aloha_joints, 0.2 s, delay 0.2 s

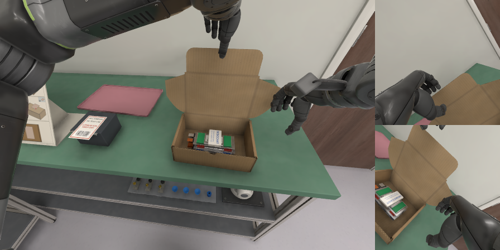R joints 113 56 -80 121 71 -78 55, 504 -181 174, 11 3 -99, 97 20 12, 65, tips 15 6 124, 21 85 125, 4 88 125, -13 88 122, -28 86 109. L joints 127 18 -81 96 57 -87 72, 569 -10 334, 45 -2 -89, -89 7 -45, 39, tips 15 -19 124, 21 -72 125, 4 -73 125, -12 -73 122, -27 -76 109. Torso joints 180. Base. Head 9 34. Camera 165 11 446, 71 13 -69, 15 -99 -3
[2.223, 0.316, -1.409, 1.671, 0.996, -1.519, 1.259, 0.41, 0.015, -0.019, 0.124, 0.021, -0.072, 0.125, 0.004, -0.073, 0.125, -0.012, -0.073, 0.122, -0.027, -0.076, 0.109, 1.966, 0.975, -1.399, 2.105, 1.247, -1.361, 0.969, 0.68, 0.015, 0.006, 0.124, 0.021, 0.085, 0.125, 0.004, 0.088, 0.125, -0.013, 0.088, 0.122, -0.028, 0.086, 0.109, 0.180, 0.000, 0.000, 0.000, 0.158, 0.592]

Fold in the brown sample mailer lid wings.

[2.178, 0.240, -1.442, 1.473, 0.911, -1.431, 1.212, 0.31, 0.016, -0.027, 0.123, 0.021, -0.067, 0.124, 0.004, -0.068, 0.125, -0.012, -0.070, 0.122, -0.027, -0.072, 0.109, 1.959, 1.064, -1.375, 2.111, 1.280, -1.317, 0.860, 0.55, 0.015, 0.013, 0.124, 0.021, 0.080, 0.125, 0.004, 0.080, 0.125, -0.013, 0.081, 0.122, -0.028, 0.083, 0.109, 0.180, 0.000, 0.000, 0.000, 0.157, 0.592]
